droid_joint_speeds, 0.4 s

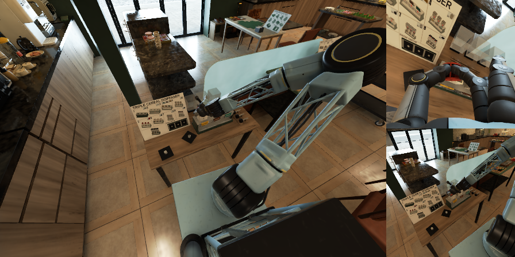R joints 71 47 70 142 35 -35 -7, 647 -59 262, 72 9 -69, 39 -87 29, 0, tips 0 -11 175, 30 102 174, 0 9 178, -30 96 176. Torso joints 555. Base. Camera 11 182 938, 57 -18 -80, -30 -96 0

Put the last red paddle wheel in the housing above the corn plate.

[0.01, 0.48, 0.00, 0.10, -0.43, -0.80, 0.43, 1.00, 0.000, 0.000, 0.000, 0.000, 0.000, 0.000, 0.000, 0.000, 0.000, 0.000, 0.000, 0.000, 0.001, 0.000, 0.000, 0.000]
